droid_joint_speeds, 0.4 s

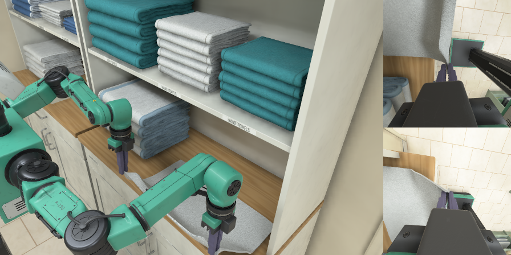R joints 82 93 -69 88 89 -107 82, 335 -564 124, -8 0 -100, -100 -4 8, 6. L joints 110 -4 -91 94 115 -86 16, 335 -141 125, -8 0 -100, -98 -17 8, 5. Torso joints 680. Camera -37 -865 810, 58 60 -55, 72 -69 0

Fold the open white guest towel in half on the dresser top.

[0.00, -0.02, -0.04, 0.00, -0.02, 0.69, 0.03, 0.99, 0.14, -0.06, -0.25, -0.07, -0.48, 0.18, -0.03, 0.92, -0.001]
